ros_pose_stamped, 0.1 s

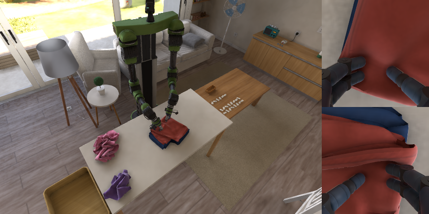R 530 -216 839, -1 14 -99, -88 -48 -5, 29, tips 0 -24 146, 12 23 146, -12 23 146. L 475 -74 837, 2 -9 -100, 63 -77 8, 30, tips 0 25 145, 12 -22 146, -12 -22 146. Base. Camera 1282 -689 2140, -56 36 -75, 50 87 5
right_pose: {position: {x: 0.5301, y: -0.2155, z: 0.8394}, orientation: {x: -0.858, y: 0.509, z: 0.041, w: 0.055}}
right_gripper: {position: 0.0292}
right_thumb: {thumb_x: 0.0000, thumb_y: -0.0236, thumb_z: 0.1456}
right_index: {index_x: 0.0115, index_y: 0.0227, index_z: 0.1464}
right_middle: {middle_x: -0.0115, middle_y: 0.0227, middle_z: 0.1460}
left_pose: {position: {x: 0.4746, y: -0.0739, z: 0.8371}, orientation: {x: 0.942, y: 0.333, z: -0.007, w: 0.045}}
left_gripper: {position: 0.0298}
left_thumb: {thumb_x: 0.0000, thumb_y: 0.0246, thumb_z: 0.1455}
left_index: {index_x: 0.0115, index_y: -0.0221, index_z: 0.1463}
left_middle: {middle_x: -0.0115, middle_y: -0.0225, middle_z: 0.1461}
base: {forward: 0.0000, left: 0.0000, turn_left: 0.000}

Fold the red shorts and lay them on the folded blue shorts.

right_pose: {position: {x: 0.5328, y: -0.2215, z: 0.8388}, orientation: {x: -0.858, y: 0.509, z: 0.041, w: 0.055}}
right_gripper: {position: 0.0309}
right_thumb: {thumb_x: 0.0000, thumb_y: -0.0239, thumb_z: 0.1457}
right_index: {index_x: 0.0115, index_y: 0.0227, index_z: 0.1468}
right_middle: {middle_x: -0.0115, middle_y: 0.0228, middle_z: 0.1460}
left_pose: {position: {x: 0.4741, y: -0.0737, z: 0.8337}, orientation: {x: 0.942, y: 0.333, z: -0.007, w: 0.046}}
left_gripper: {position: 0.0330}
left_thumb: {thumb_x: 0.0000, thumb_y: 0.0249, thumb_z: 0.1455}
left_index: {index_x: 0.0115, index_y: -0.0255, index_z: 0.1473}
left_middle: {middle_x: -0.0115, middle_y: -0.0243, middle_z: 0.1470}
base: {forward: -0.0001, left: 0.0001, turn_left: 0.000}
